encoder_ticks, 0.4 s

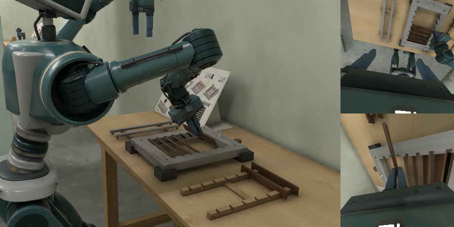R joints 111 22 -122 111 -112 63 7, 492 -74 920, 49 -3 -87, -87 0 -49, 6. L joints 131 38 -90 87 124 -115 57, 404 189 1242, 0 0 -100, 0 -100 0, 110. Torso joints 367. Base. Camera -176 -1083 1344, 46 84 -29, 88 -48 1
3314,2295,663,3312,779,2764,2128,6,3542,2477,1018,3036,3454,737,2694,110,367,0,0,2048

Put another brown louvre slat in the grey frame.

3247,2134,650,3297,569,2865,2361,0,3542,2477,1019,3036,3454,737,2694,110,367,0,0,2048
